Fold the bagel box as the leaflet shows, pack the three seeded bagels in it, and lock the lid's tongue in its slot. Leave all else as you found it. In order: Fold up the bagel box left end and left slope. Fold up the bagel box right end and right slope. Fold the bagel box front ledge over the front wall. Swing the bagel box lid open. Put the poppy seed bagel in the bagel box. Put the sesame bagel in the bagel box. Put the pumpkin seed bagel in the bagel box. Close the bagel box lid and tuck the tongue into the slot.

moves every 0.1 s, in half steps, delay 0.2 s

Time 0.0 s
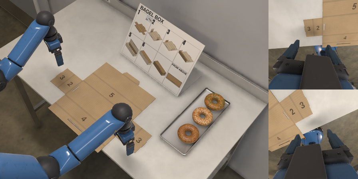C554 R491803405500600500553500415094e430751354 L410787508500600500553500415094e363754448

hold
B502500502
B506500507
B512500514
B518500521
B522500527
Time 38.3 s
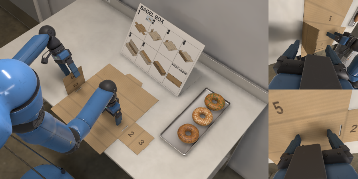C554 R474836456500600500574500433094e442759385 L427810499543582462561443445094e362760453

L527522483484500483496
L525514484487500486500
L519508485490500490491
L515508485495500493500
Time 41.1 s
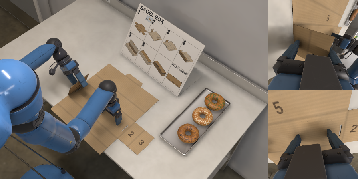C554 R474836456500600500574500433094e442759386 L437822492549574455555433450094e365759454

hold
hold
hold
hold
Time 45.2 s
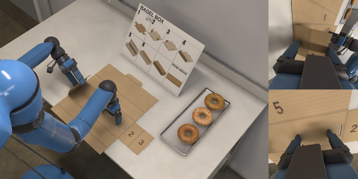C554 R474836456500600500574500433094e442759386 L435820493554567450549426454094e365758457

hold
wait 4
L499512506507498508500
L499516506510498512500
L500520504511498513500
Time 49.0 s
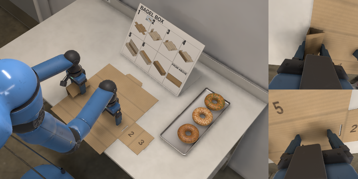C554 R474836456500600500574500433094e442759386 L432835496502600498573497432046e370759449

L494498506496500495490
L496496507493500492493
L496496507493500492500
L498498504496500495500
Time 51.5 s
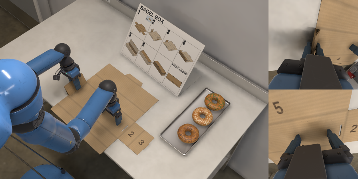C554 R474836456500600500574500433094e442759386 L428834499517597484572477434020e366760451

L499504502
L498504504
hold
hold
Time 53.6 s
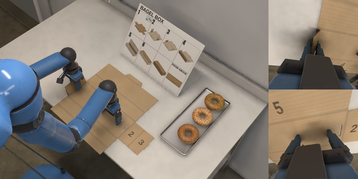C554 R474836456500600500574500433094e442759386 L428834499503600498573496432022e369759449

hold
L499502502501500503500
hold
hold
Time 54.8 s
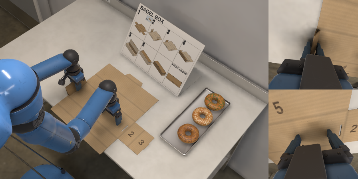C554 R474836456500600500574500433094e442759386 L428834499498600502574503432022e370759449

L503504499503500504500
L503502499501500503500
L503502499
hold
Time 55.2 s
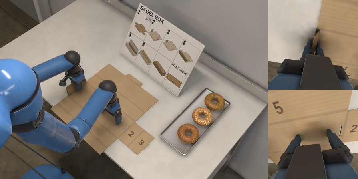C554 R474836456500600500574500433094e442759386 L429835499495600505573507432021e370759448

hold
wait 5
L502500501497500496507
L499500502495500493521
L498494504495500493500
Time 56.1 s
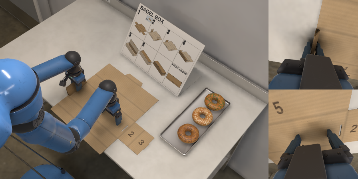C554 R474836456500600500574500433094e442759385 L429835499495600504573506432020e370759448

L501486503494500494535
L502470501
L503454499498500499534
L504444497
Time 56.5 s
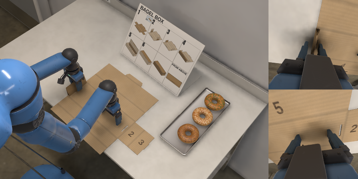C554 R474836456500600500574500433094e442759386 L428832499500600500573500432043e369760448

L506442497500498500515
L513454493
L515470490
L510486494499500502500
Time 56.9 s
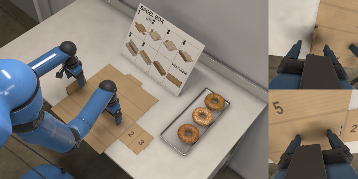C554 R474836456500600500574500433094e442759386 L429820498501600500574499433079e368760447

L504496500
hold
hold
hold
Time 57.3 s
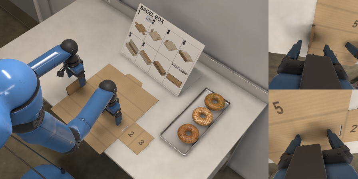C554 R474836456500600500574500433094e442759386 L431817497500600500574500433079e369760447

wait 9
R502488496 L517502484500500500507
R507470490500500500495 L535504469500500500514
R528474477502500501500 L540506462
R548488457503500504490 L537508461
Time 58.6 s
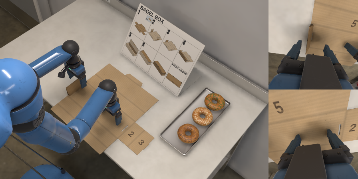C554 R474834456500600500574500433094e442759385 L433818495500600500574500433080e369760447

R556494446503500504500 L535514464
R559496445504502502496 L534524466
R557496449504502502500 L532528469
R555498448501500503495 L528530472
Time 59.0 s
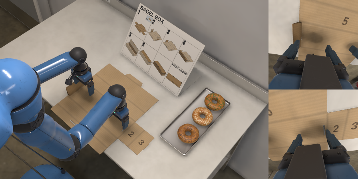C554 R485831446498600502574503433080e442760380 L442820487500600500574500433093e373759446

R557496449501500503500 L521532482
R558496450504500502495 L512536490
R558496450504500502500 L507536495
R557498449501500503500 L504534497
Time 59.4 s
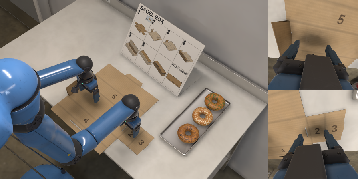C554 R497830435495600504573506432070e444761376 L447828482500600500574500433093e376758446

R552512453 L501524498
R540528462500500500500 L500516500
R522524480 L500512500
R507514495 L500510500
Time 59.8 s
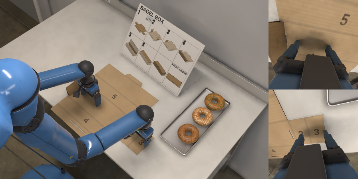C554 R509832424493600506573509433070e449760374 L448834481500600500574500433093e378757447

R500510500 L500508500
R498508499 L498508499
L498510499
hold
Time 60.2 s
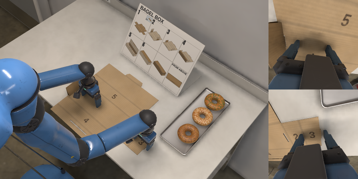C554 R511835422494600506573509433070e451759375 L448836481500600500574500433093e379757447

hold
hold
R501502503
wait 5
L498512499
R498504504 L497514501
hold
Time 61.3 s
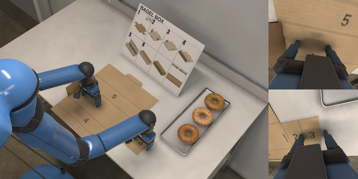C554 R511835422494600506573508433070e451760375 L448836481500600500574500433093e379757447

hold
R497504505
R494504508
R491502509
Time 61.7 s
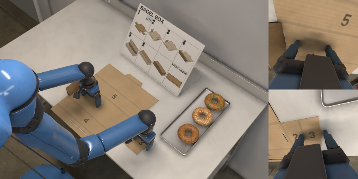C554 R511836422494600506573508433071e451759375 L448836481500600500574500433093e379757447

R491502509
hold
hold
hold
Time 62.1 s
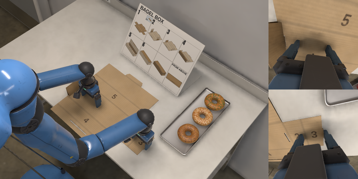C554 R510836423494600506573508433072e450760375 L448836481500600500574500433093e379757447

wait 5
R499500506
R499496506503500504500
R500492504504500505500
R500488504504500505500
R499484506505500507500
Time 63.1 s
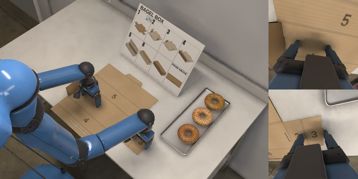C554 R510835424493600506573509433071e450760375 L448836481500600500574500433094e379757447

R499480506510500512500
R497478505513500514500
R496478507513500514500
R496478507511500513500
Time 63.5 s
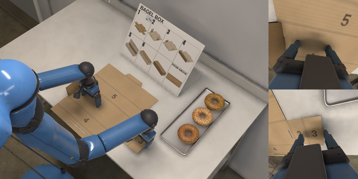C554 R509831424487598512572517433071e451760374 L448836481500600500574500433094e379757447

R496486507509500509500
hold
hold
hold
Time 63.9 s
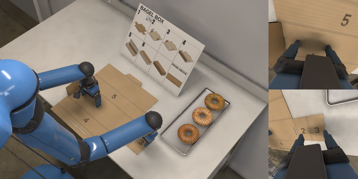C554 R509827424480596519571527435070e452759374 L448836481500600500574500433094e379757447

hold
hold
R504500502
hold
R504502502
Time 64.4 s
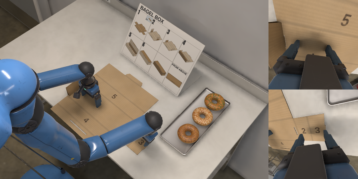C554 R509827425480596519571528435070e452759374 L448836481500600500574500433094e379757447

hold
hold
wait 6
R504508502494500494506
R505516503488500489512
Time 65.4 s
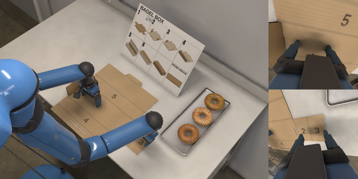C554 R509827424480596519571528435070e453759374 L448836481500600500574500433094e379757447

R504518500487500486500
R504516500489500487515
R504516502490500488500
R501516503491500491503
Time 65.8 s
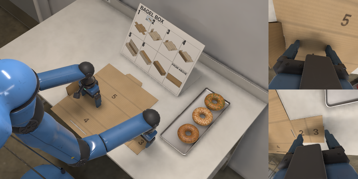C554 R510830424487598512572518433083e451759374 L448836481500600500574500433094e379757447

R501518503491500491500
R500518504491500491500
R499516502
R499512502
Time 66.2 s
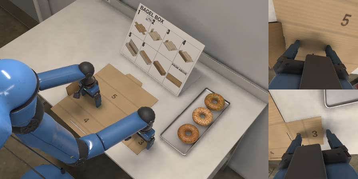C554 R510833425495600505573507432089e450760375 L448836481500600500574500433094e379757447

R499508502
hold
R502502501
hold
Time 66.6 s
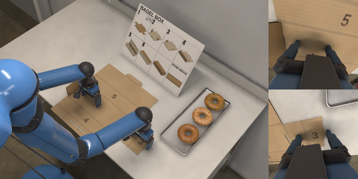C554 R510836425497600503573504432089e450760376 L448836481500600500574500433094e379757447

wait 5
R497502505
R494502506
R494502506
R494502506
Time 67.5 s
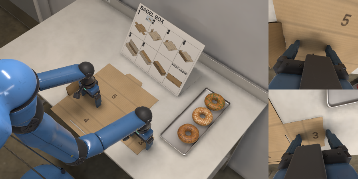C554 R509836425497600503573504432089e450760376 L448836481500600500574500433094e379757447

hold
hold
hold
R501498503
R501494503
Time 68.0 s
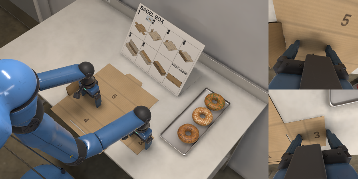C554 R508836426498600503573504432089e449760376 L448836481500600500574500433094e379757447

R500490504
R500490504
R500488504
R499486506
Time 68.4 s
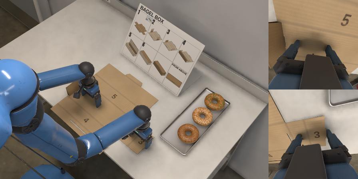C554 R508834426497600503573504432090e449760375 L448836481500600500574500433094e379757447

R499484506
R497484505
R496484507
R495486509
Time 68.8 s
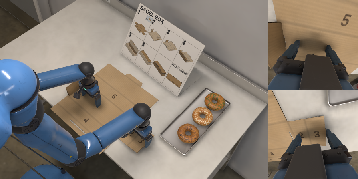C554 R508831426497600503573504432090e448760375 L448836481500600500574500433094e379757447

R495490509
hold
hold
hold
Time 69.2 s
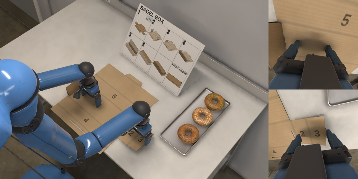C554 R507828426498600503573504432090e448760375 L448836481500600500574500433094e379757447

R496496507
R495490509
R494486511
R492482511
R489480512
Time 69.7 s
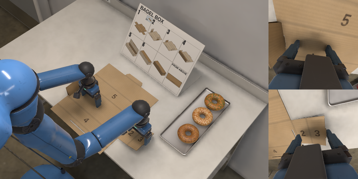C554 R507827427498600503573503432090e447760375 L448836481500600500574500433094e379757447

R488482514
R487482516
R484480517
R483480518
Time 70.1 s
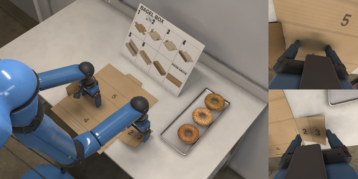C554 R506822428498600502573503432091e447760375 L448836481500600500574500433094e379757447

R482484517
R481486519
R483488520
R488494514
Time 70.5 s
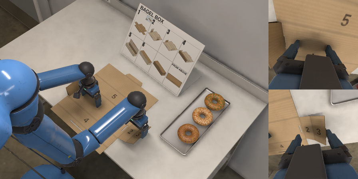C554 R503817430499600502573503432091e446760375 L448836481500600500574500433094e379757447

hold
hold
hold
R490496510505500507503
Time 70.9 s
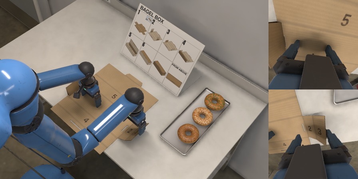C554 R501815432498600502573503432090e445760375 L448836481500600500574500433094e379757447

R483486516510498512493
R482486517513500514500
R484490517513500514483
R483494518510500512500
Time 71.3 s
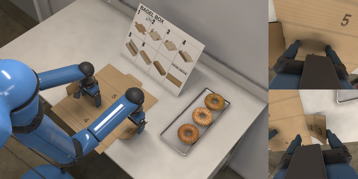C554 R499813434494600506574508433094e445760375 L448836481500600500574500433094e379757447

R483496520507500508492
R481496519504500505500
R480496521501500503491
R479498523496500498500
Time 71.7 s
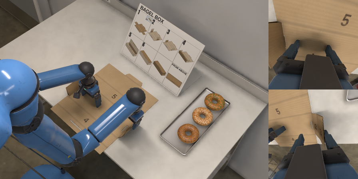C554 R495811437486598513572519434069e445760375 L448836481500600500574500433094e379757447

R478502525493500492492
R475504525490500488500
R474506527489500487492
R473510529490500490500
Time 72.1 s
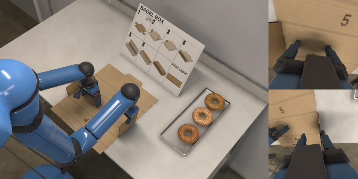C554 R490810441489599511573516433053e444761376 L448836481500600500574500433094e379757447

R473512529491500491493
R473518529493500492500
R472522531494500494500
R475524530
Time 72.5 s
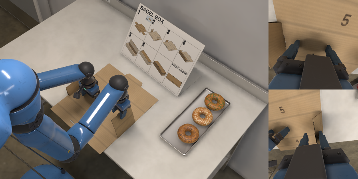C554 R484812447498600503573504432038e442760379 L448836481500600500574500433094e379757447

R477524526
R479528523500500500500
R480532521
R484532517
